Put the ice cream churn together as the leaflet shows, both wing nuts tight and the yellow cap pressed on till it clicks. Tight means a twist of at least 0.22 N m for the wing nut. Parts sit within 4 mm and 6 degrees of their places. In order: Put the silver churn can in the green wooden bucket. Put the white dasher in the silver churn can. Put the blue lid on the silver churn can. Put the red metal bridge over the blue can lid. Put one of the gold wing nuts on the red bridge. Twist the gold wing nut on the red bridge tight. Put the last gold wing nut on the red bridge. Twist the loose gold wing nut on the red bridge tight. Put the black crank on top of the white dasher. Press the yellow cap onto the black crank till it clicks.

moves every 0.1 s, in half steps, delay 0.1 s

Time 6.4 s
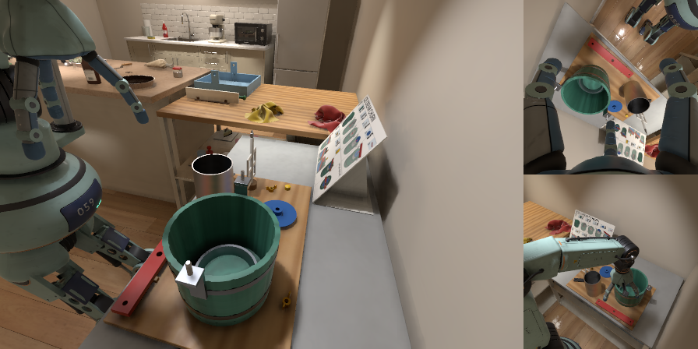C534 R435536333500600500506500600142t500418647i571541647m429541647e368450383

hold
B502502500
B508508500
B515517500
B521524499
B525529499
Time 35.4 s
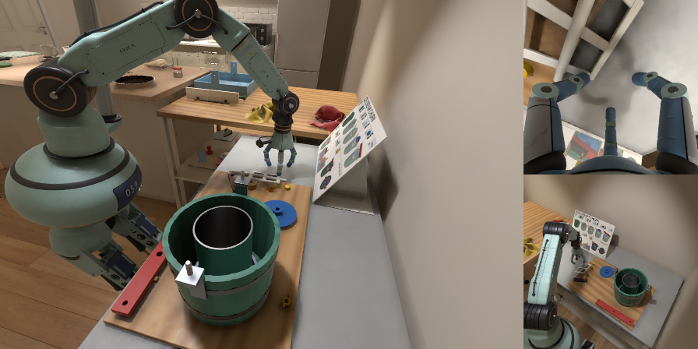C534 R524622446500600500506500600069t500458647i537521647m463521646e462503425

R504468502
R500456500
R498454499
R500460500
R501470503
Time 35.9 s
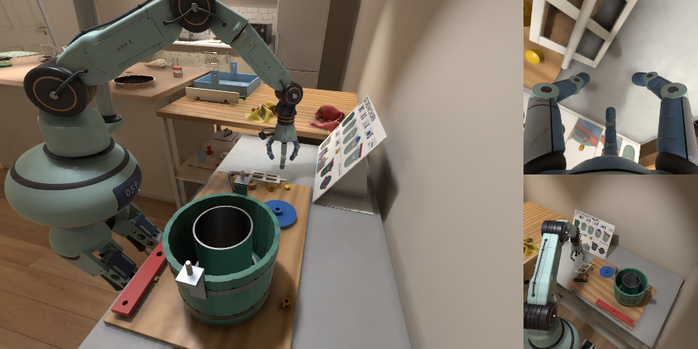C534 R525613446500600500506500600069t500458647i537521647m463521646e459497425

R501484503499500502500
hold
hold
hold
Rt500497501i502501501m498501501
Rt500488503i510506503m490506503
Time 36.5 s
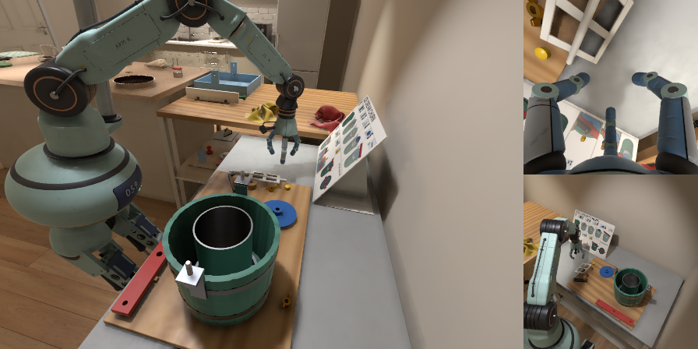C534 R525610447500600500506500600069t500458647i537521647m463521646e458496425

Rt500475503i522513503m478513503
Rt500470500i525515500m475515500
Rt500476498i524514497m476514497
Rt500485497
Rt500490497
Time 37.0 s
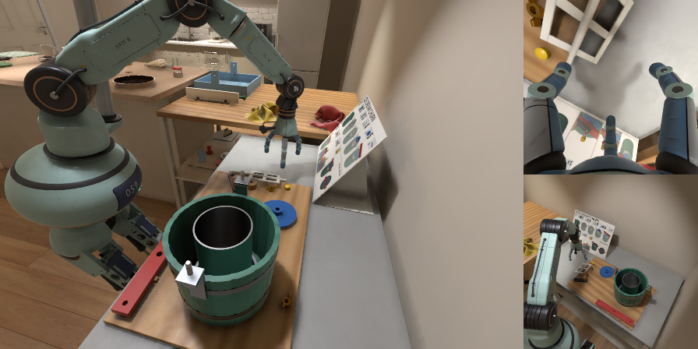C534 R525610447500600500506500600130t500426649i563537649m437537649e458496425

hold
Rt500497499
R498500499t500503500i499499500m501499500
R484492496
R466484491t500505500i498498500m503498500
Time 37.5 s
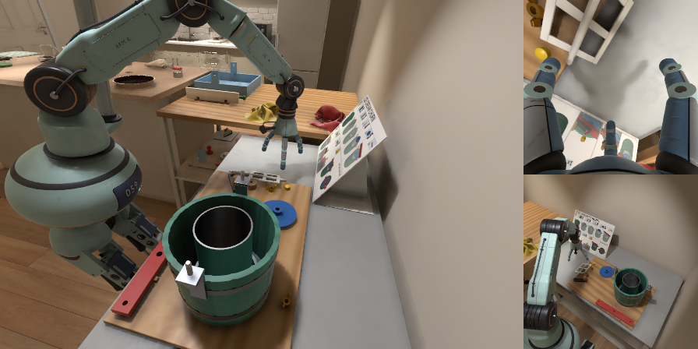C534 R524610446499600500506500600142t500419647i570540647m430540647e458495424

R447486484495502502500t500512500i491495500m510494500
R437498478491504504500i491495500m510494500
R431510477490504506500t500510500i491495499m509495500
R426516477490504506500t500506500i492495499m509495500
R424520477490504506500t500505500i491495500m509495500
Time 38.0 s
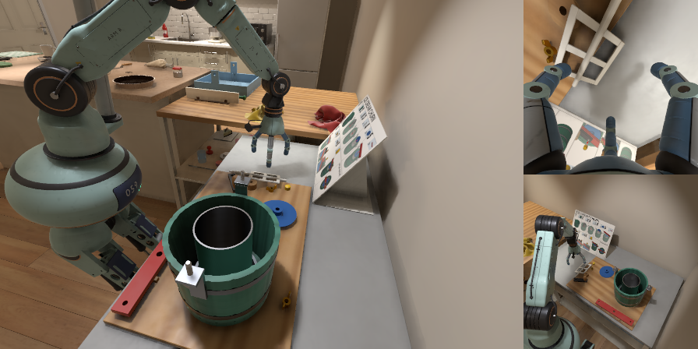C534 R509609441497600494508506599119t500433647i559534647m442534647e451485424

R427522476490504506500t500505500i490494500m509495500
R431526473487504507500t500506500i490494500m509495500
R435530473488504505500t500507500i490494500m510494500
R449530480493502505500t500508500i490494500m510494500
R465526489495502504500t500508500i490494497m510494497
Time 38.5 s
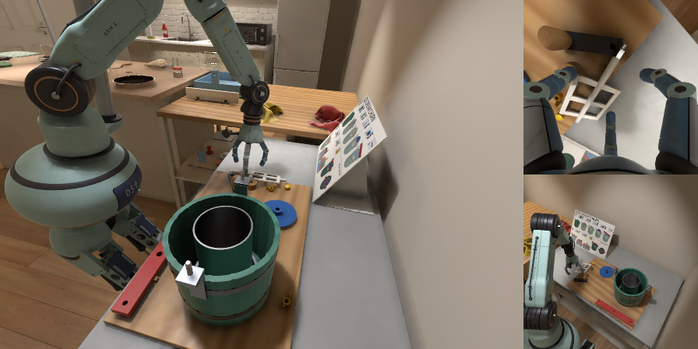C534 R491615435493599486512515598094t500441647i546526647m454526647e449483424

R484516496t500508500i490494493m510494492
R495508497t500508500i490494489m510494489
Rt500510498i490494489m510494489
R500500500t500512492i490495492m510495492
Rt500512489i491495496m509495496
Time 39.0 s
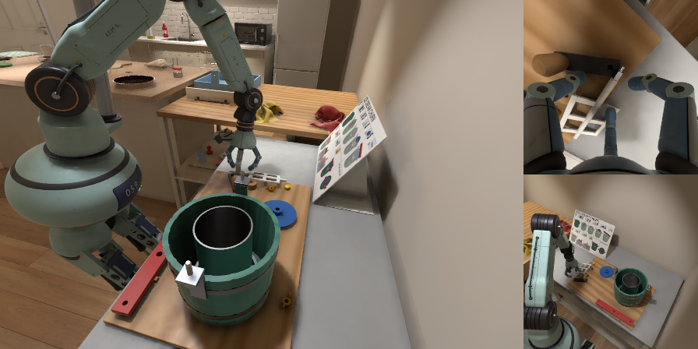C534 R486619433491598484512517598060t500454647i530517636m471517636e450484425

Rt500512489i498499499m502499499
Rt500510493i497498500m503498500
Rt500508496i498499500
Rt500506499
Rt500495503i497498499m503498499
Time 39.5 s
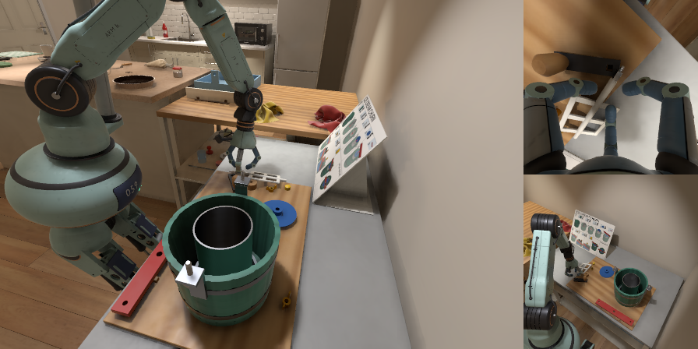C534 R486619433491598484512517598037t500472633i522513633m478513633e450484425

Rt500499500i491495495m509495495
Rt500503499i499500500m500500499
R498510499507500499500i502501501m498501501
R496518498513500498500
R496522495511502497500
